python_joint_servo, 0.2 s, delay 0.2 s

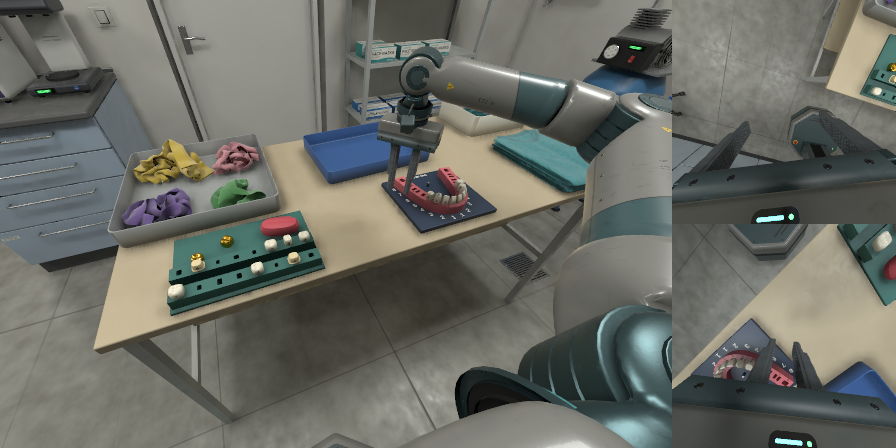R joints 97 67 -88 106 -85 97 -84, 548 -437 111, 1 -1 -100, 83 55 0, 31. L joints 116 71 -84 116 113 -114 69, 441 421 264, -1 0 -100, 33 -94 0, 128. Torso joints 624. Base. Head -28 44. Camera 127 -38 514, 64 -33 -69, -46 -89 0
right.servo_j([1.697, 1.173, -1.538, 1.852, -1.492, 1.697, -1.473])
right.gripper.move(0.031)
left.servo_j([2.032, 1.242, -1.463, 2.023, 1.969, -1.985, 1.213])
left.gripper.move(0.128)
torso.move(0.624)
base.move(0.000, 0.000, 0.000)
head.move(-0.481, 0.764)

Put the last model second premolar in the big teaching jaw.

right.servo_j([1.692, 0.982, -1.542, 1.944, -1.465, 1.668, -0.923])
left.servo_j([2.029, 1.245, -1.464, 2.028, 1.966, -1.981, 1.212])
torso.move(0.626)
head.move(-0.480, 0.763)
